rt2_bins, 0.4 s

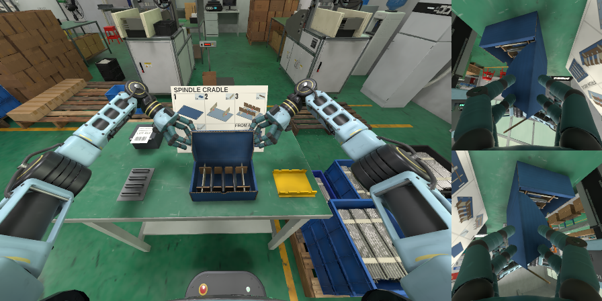R 538 -111 180, -35 71 -61, -93 -36 10, 34, tips 19 -25 131, 19 25 131, -19 27 132, -19 -25 131. L 533 130 180, -32 -72 -62, 94 -32 -10, 34, tips 18 25 131, 19 -25 131, -19 -26 132, -19 25 131. Base. Head 0 47. Camera 136 0 551, 68 0 -73, 0 -100 0

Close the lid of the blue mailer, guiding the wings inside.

0 122 128 126 128 121 129 178 128 128 128 128 128 128 128 127 128 128 128 128 122 128 127 128 121 129 178 128 128 128 128 128 128 128 129 127 128 128 128 128 128 128 128 128
